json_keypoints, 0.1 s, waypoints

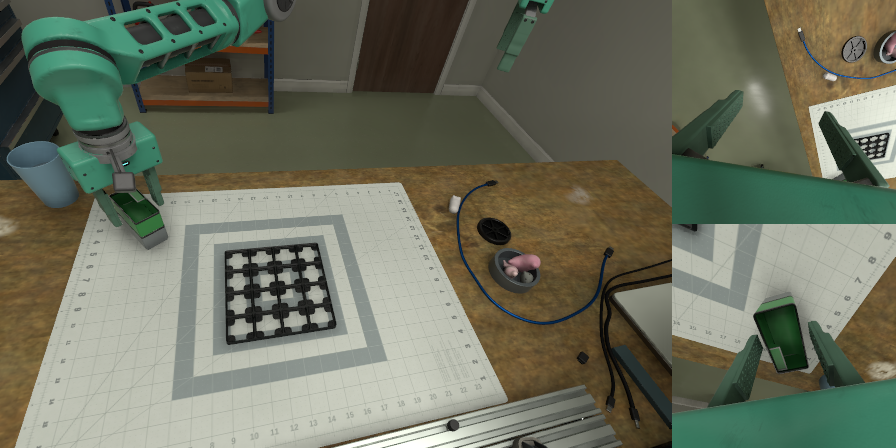R -48 -579 959, 0 0 -100, -40 -92 0, 61. L 468 -93 1184, 0 0 -100, 0 -100 0, 104. Base. Camera 332 -870 1414, -10 66 -74, 94 31 14
{"right": {"points": [-48.5, -579.5, 1078.9, -32.3, -542.1, 959.0, -64.6, -616.5, 958.8]}, "left": {"points": [468.1, -92.7, 1304.3, 468.1, -154.7, 1184.3, 468.1, -30.7, 1184.3]}, "base": [0.0, 0.0, 0.000]}

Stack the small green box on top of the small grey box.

{"right": {"points": [-47.9, -579.8, 1078.7, -29.9, -538.7, 958.7, -65.8, -620.8, 958.6]}, "base": [0.1, -0.1, -0.001]}
